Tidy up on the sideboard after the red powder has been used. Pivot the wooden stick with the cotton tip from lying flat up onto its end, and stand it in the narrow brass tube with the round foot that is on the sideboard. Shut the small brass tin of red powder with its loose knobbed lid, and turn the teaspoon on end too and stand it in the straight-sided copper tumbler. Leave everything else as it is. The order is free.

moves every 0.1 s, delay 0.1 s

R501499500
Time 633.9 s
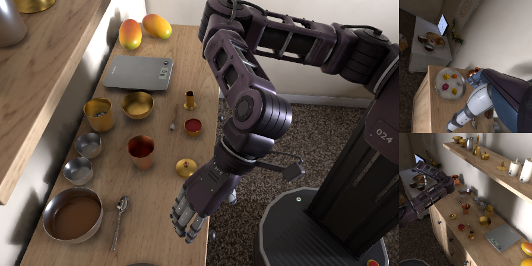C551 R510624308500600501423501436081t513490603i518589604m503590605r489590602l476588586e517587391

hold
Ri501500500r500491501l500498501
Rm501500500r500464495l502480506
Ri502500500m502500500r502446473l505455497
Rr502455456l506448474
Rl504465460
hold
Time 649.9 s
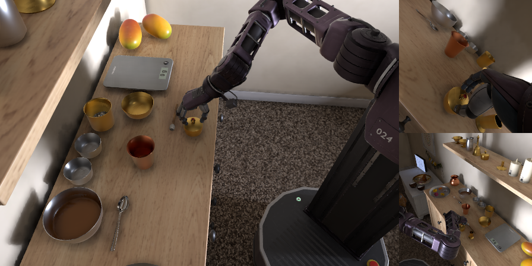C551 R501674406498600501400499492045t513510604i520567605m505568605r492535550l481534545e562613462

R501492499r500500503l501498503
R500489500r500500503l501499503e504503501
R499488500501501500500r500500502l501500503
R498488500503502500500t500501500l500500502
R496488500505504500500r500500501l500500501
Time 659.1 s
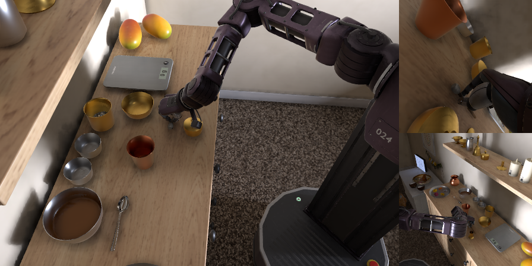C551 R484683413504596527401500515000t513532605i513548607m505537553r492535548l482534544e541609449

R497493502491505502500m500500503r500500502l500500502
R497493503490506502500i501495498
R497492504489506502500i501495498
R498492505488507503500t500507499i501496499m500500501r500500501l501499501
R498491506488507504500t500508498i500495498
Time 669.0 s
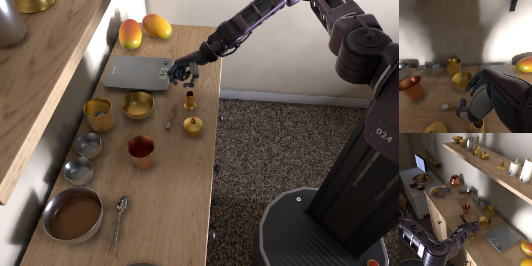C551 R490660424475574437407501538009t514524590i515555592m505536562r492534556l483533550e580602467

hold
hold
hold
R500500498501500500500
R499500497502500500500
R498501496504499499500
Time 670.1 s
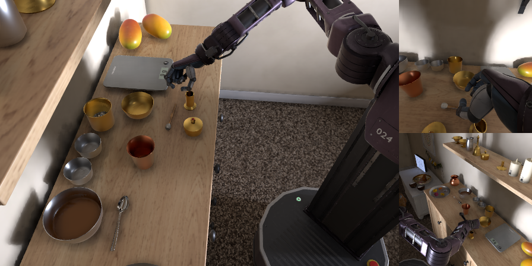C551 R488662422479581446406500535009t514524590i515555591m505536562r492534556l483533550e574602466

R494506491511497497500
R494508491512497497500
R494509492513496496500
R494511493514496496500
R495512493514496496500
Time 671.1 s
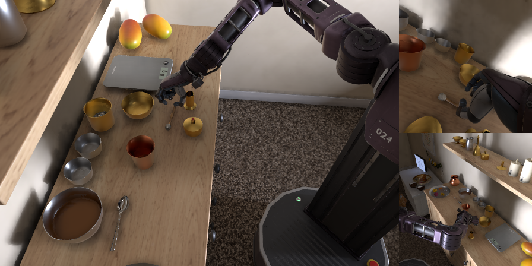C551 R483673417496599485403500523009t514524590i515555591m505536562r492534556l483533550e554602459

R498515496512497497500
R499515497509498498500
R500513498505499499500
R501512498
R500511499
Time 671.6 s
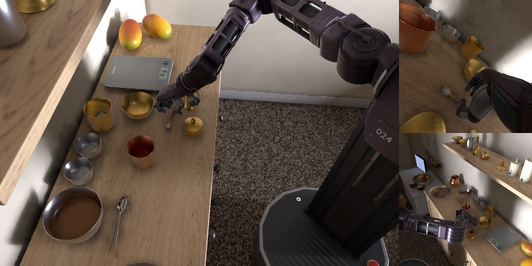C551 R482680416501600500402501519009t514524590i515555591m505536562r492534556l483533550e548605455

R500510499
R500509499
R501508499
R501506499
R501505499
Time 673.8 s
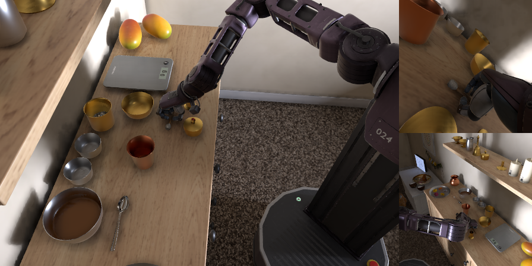C551 R483687416501600500402501519002t514529591i515551592m505536562r492534556l483533550e546606453

Rt500496500
Ri500497500
Rt501502499i501498499m500500499r500500499
Rt501506498i501497498m500500497r500500497l500500498
hold
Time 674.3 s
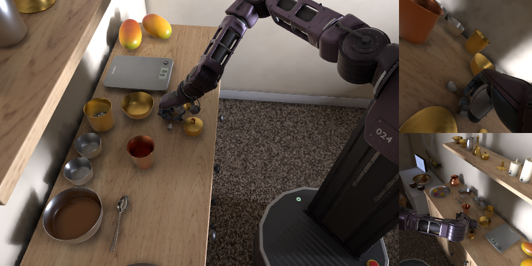C551 R483687416501600500402501519001t515527590i516546592m505536562r492534555l483533550e546606453

Ri500497498m500500497l500500498
R500499499i500496498m500500497r500500498l500500498
R499498499499501500500r500500498
R499496500496502501500m500500497r500500498l500500498
R498494501494503501500r500500498l500500498
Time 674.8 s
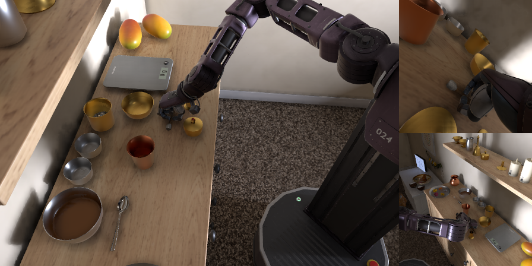C551 R483686416501600499402501520000t515529590i516546591m506536557r492534551l482533547e546606454

R498493502492505501500
R498493501491506502500m500501498r500501498l500501498
R498493501490506503500
R499494502490506503500
R499494503490506502500
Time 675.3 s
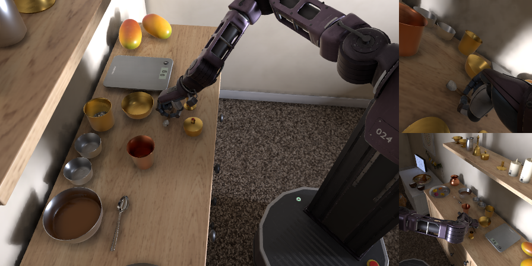C551 R481683417497599485404501528000t515529590i516546591m506537554r492535549l482534544e550604456

R499495503491505502500
R499496501493504502500
R499497500495503502500
hold
hold
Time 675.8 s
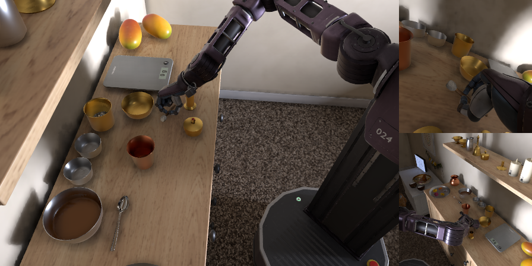C551 R480681417492596473406502535000t515529590i516546591m506537554r492535549l482534544e552603457

R501500499499500500500
hold
hold
R500499500
R500499500500500501500
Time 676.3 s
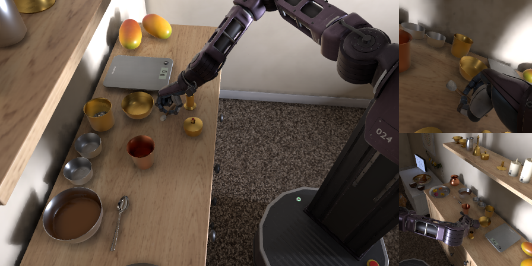C551 R480681417492596472406502535000t515529590i516546591m506537554r492535549l482534544e552603457

R501498500498500501500
R501497500497500501500
R501497501496500501500
R501496501495500502500
R501495501494500502500
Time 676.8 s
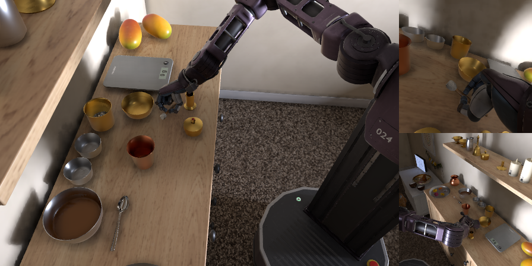C551 R480680418490594467406502535000t515529590i516546591m506537554r492535549l482534544e554603458

R501494501493500503500
R502493501492500503500
R502492501492499503500
R502491503491499503500
R501489503490500503500
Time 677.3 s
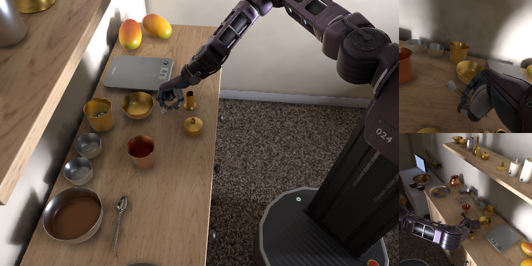C551 R481676419485588454406502534000t515529590i516546591m506537554r492535549l482534544e559602461

R501488504490500503500
R501487503490500503500
R502487504489500504500
R503486504488499504500
R503486505488499504500
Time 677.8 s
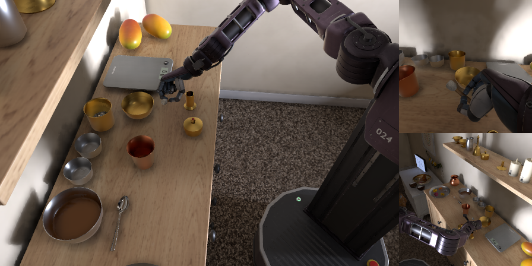C551 R481669421480577439406502533000t515529590i516546591m506537554r492535549l482534544e565602463

R503486505488500504500
R503486504488500504500
R502485504487500504500
R502487505487499504500t499504499i501495498r499501499l500501500
R502487505487499504500e504497501
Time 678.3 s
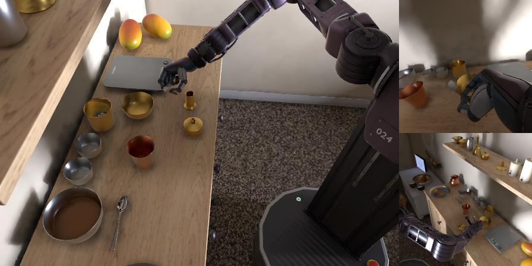C551 R483662423476560424405503532000t515529590i516546592m506537554r492535549l482534544e570602465

R503488505488500504500
R503489505488500504500
R506491505488500504500
R509493505488499504500
R512494504489500503500
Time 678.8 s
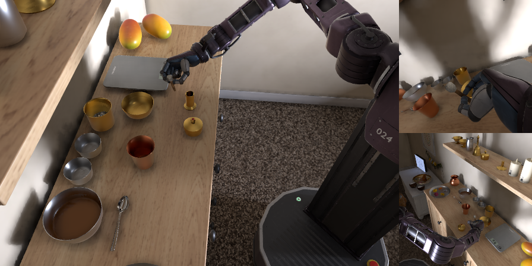C551 R485656426473541413405503531000t514530590i516545592m506537554r491536548l482535544e574603466

R514496504489500503500
R515497503490499503500
R514498504490499503500
R513499503490499503500
R512500503491500503500
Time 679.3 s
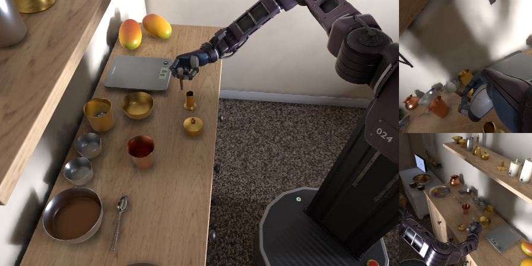C551 R492654428472524407405503530000t514530590i516545592m506537554r491536548l482535544e579606467

R510500502493500502500
R508500501495500501500
R505500500
R503500499
R502500498
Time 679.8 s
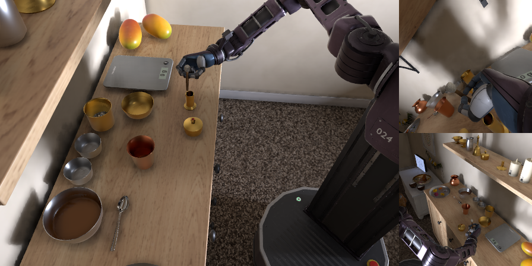C551 R495654429471516405404503529000t514530590i516545592m506537554r491536548l482535544e581607468

hold
hold
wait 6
R500500498499500500500
R500500498498500499500
R500501498497500498500t502503499i501495497
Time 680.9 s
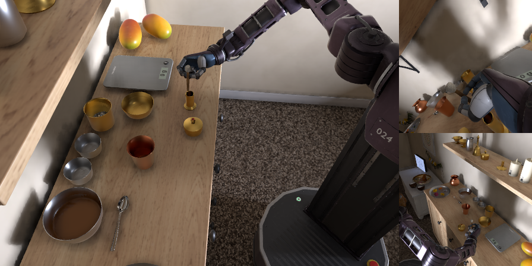C551 R496654429472515405404504529000t514530590i516545592m506537554r491536548l482535544e581608468

R501501499496500497500
R501501499496500497500
R501501499496500497500
R501502499497500498500
R501502500498500499500e502504500
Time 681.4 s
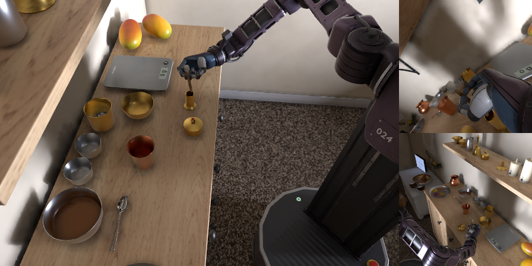C551 R496655429472510404405510529000t515529591i516545592m506537554r491536548l482535544e580607468

R500502500499500499500e501505500
R500504499e500504500
R500506499e495503499
R500507499
R501507499
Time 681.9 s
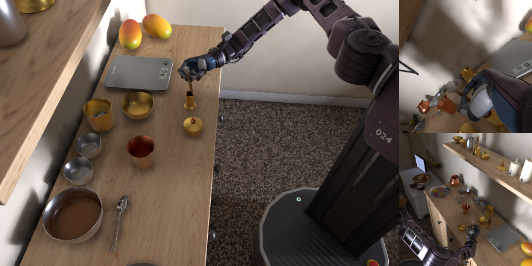C551 R496657429472509404405512529000t515529591i516545592m506537554r491536548l482535544e580609467

R501509499
R500511500
R499511500
R500511500
R501510499
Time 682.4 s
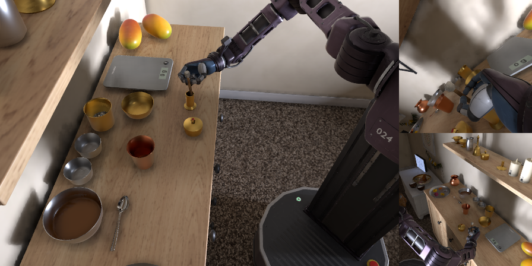C551 R496662430472509404405512529000t515529591i516545592m506537554r491536548l482535544e578612467

R501510499
R500508499t499504498
R500507499
R501506500
R501505500
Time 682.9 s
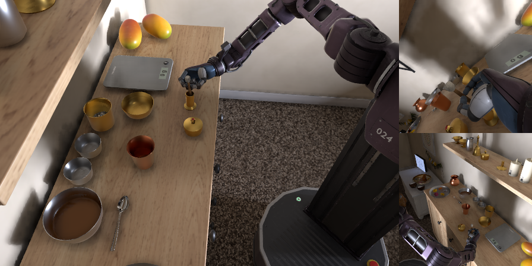C551 R496666430472509404405511529000t515529591i516545592m506537554r491536548l482535544e576615466

R500503499
R500502498
hold
hold
hold
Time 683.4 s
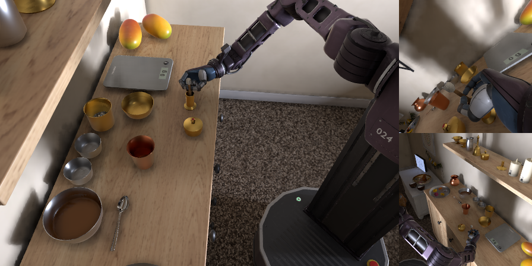C551 R497668430472509404405511529000t514529590i516545592m506537554r491536548l482535544e576616466

Rt500502499i500498498
Rt501500500i500499500
Rt500498500i500502500
Rt500495500i500504500
Rt499490500i499513499m500500502r500500501l500500501
Rt499485500i498519499m500499505r500499504l500498502
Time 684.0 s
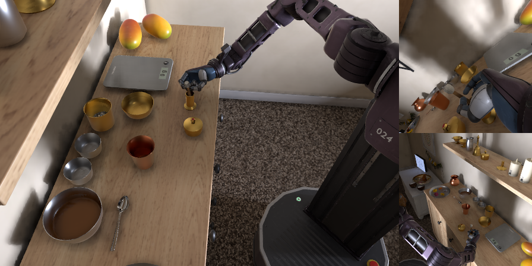C551 R497668430472509404405511529007t514525590i516550592m506537554r491536548l482535544e576616466

Rt499490501m500499506l500499502
Rt499493500i498509500m500500505r500498505l501498503
Ri499503500m500500503r500499504
Rm500500502l501499502
R500499499
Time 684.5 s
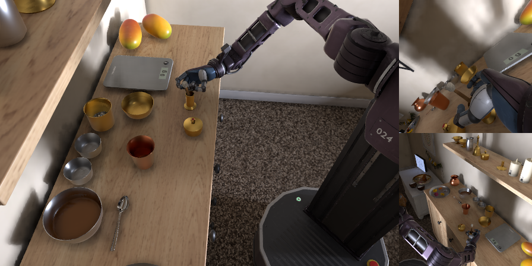C551 R497668430472509404405511529025t513513591i513566591m506536562r491534555l482532548e576616466

R500499500l500500502
R500499501
R501498502
R501497502
R501497501
R501498501
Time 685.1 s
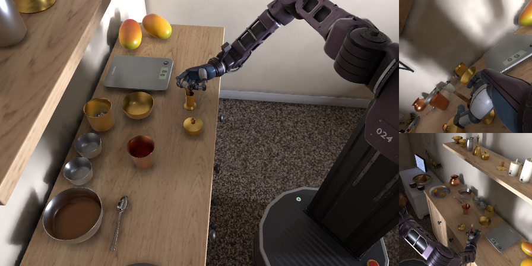C551 R497667431472509404405512529025t513513591i513566591m506536562r491534555l482532550e576615466

R501499501
R501498502
R501497504
R502495505
R502493506
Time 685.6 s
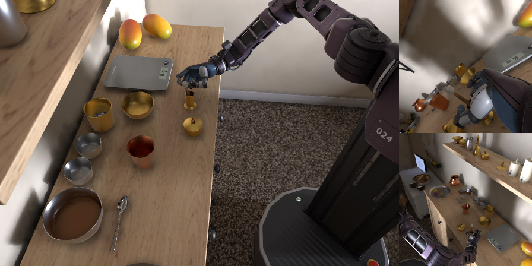C551 R497666433472509404405512529025t513513591i513566591m506536562r491534555l482532550e577613467

R502491506501500500500
R502489506505500500500
R502485504508500501500
R502483503511500501500
R501481502512500500500
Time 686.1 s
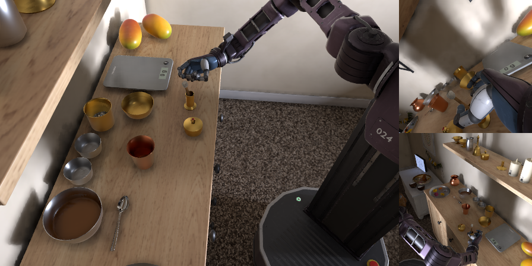C551 R498661436472516405405509529025t513513591i513566591m506536562r491534555l482532550e580606468

R500479500512500500500
R500478498511500500500
R500479497510500500500
R500481496509500500500
R499482495508500501500e508487499
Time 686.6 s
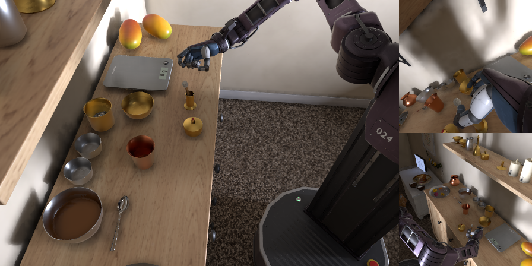C551 R498652437472534410405504531025t513513591i513566591m506536562r491534555l482532550e584595467

R499485495506500501500
R499490496504500500500
R499494497
R499497498501500500500
hold
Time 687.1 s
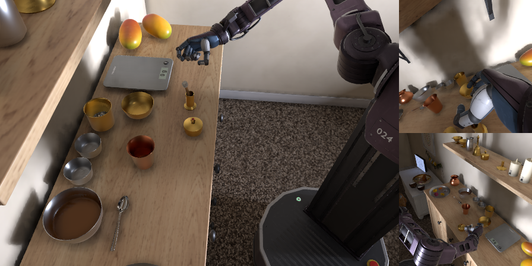C551 R498646436472541413405501531025t513513591i513566591m506536562r491534555l482532550e586591467

hold
hold
R500500497t501511500i501489500
R499499495501500500500t500502500i500498500
R497498492502499500500t500503500i500497500
R495496490503499500500t500503500i500499500
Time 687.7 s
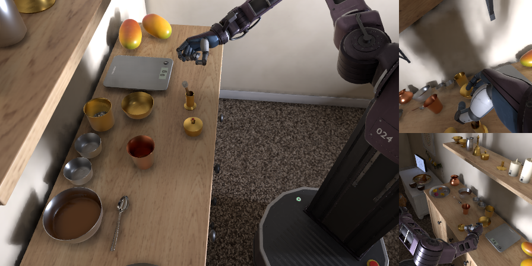C551 R498646434472542414405500531019t513517591i514561592m506536562r491534555l482532550e586591467

R493496486504499500500t500499499i501495499
R491495483505499499500t501500500i501496500
R489494479506499499500t501503500i501496500
R488494476507499499500t501504500
R488494473507498500500t500504500i500498500
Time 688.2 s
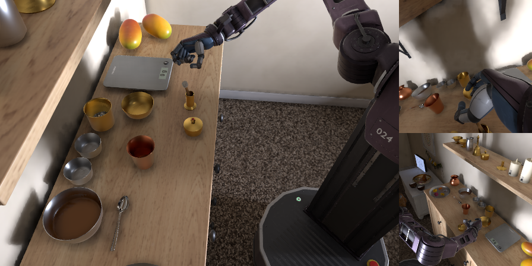C551 R493644426474550417404499529013t514521591i515556591m506536562r491534555l482532550e582590466

R488494470508498500500
R486494466509498499500t500501499i500497499
R485495462509498499500t500502500i499500500
R484495458510497499500t500501499i500498499
R484495454511497500500t500501501i500501501
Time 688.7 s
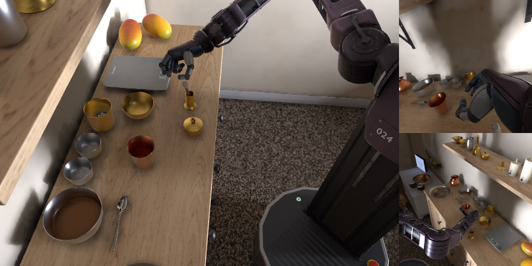C551 R486642410478562425403496525009t514524590i515554591m506536562r491534555l482532550e573590464

R484497451512497499500
R484499448511497499500
R484501448512497499500
R483502447512497499500
R484504446513497499500
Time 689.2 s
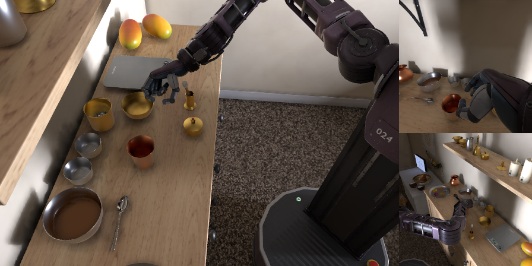C551 R477642385484577438402494518009t514524591i515555592m506536562r491534555l482532550e553595457

R485506446513497499500
R486508446513497500500
R487510446513497500500
R487511446514497499500
R487511446514497499500
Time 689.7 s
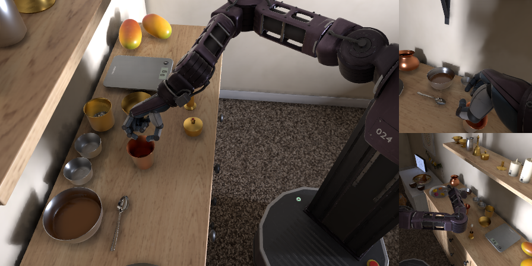C551 R470647359489589456401493511009t514524591i515555592m506536562r491534555l482532550e530613437

R488512449514497499500
R489513452514497500500
R490515456514497500500e481508446
R491516459514496500500e484497448
R492517463514496500500e487490451
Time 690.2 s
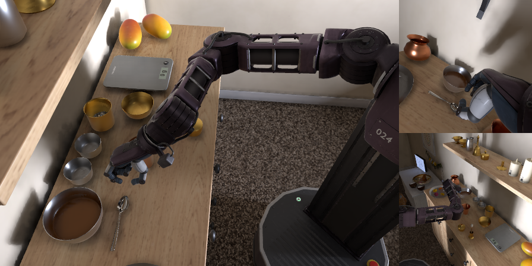C551 R464655337493597478400493503009t514524591i515555592m506536562r491534555l482532550e518621409

R493517466514497499500e491488453
R493518470514497499500e494488453
R494517473513497500500e497488455
R495517476512497500500e500492457
R494516479512497500500e503499457
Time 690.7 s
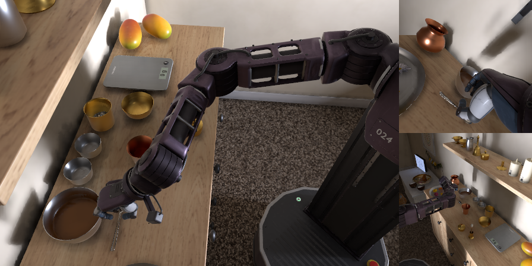C551 R460664322496600501400496496009t514524591i515555592m506536562r491534555l482532550e515615386

R495516484512497499500e506503462
R496517487512497499500
R497517490511497500500
R497517492511497500500
R497516494510497500500
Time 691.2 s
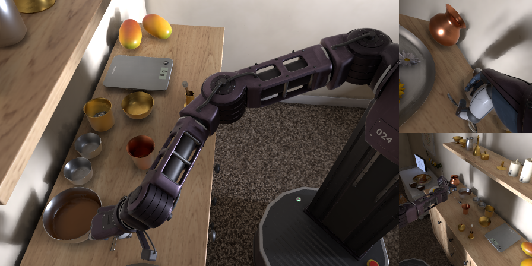C551 R458673317497598521400499490009t514524591i515555592m506536562r491534555l482532550e519618368

R497515496509498500500
R497513499507499500500
R498511501
R499510502
R499509503
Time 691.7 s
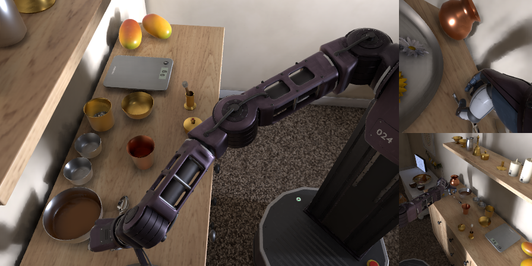C551 R456680316497595530401501488009t514524591i515555592m506536562r491534555l482532550e524622358

R499508503
R499507502
R499506502
R500505501
hold
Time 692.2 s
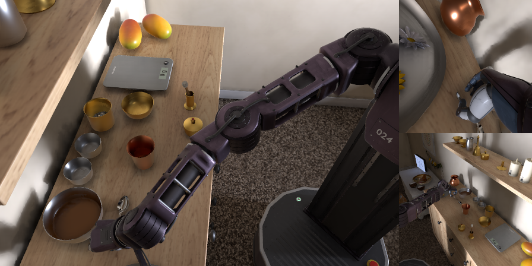C551 R455684318497595530401501488009t514524591i515555592m506536562r491534555l482532550e525624356

R501501500
hold
hold
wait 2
R502500501
R502500502
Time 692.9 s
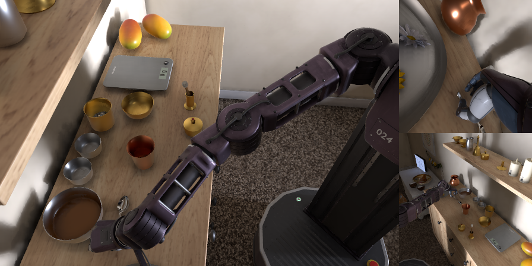C551 R455684318497595530401501488009t514524591i515555592m506536562r491534555l482532550e525624356

R501501503
R501501503
R501502503
R502502503
R502502503
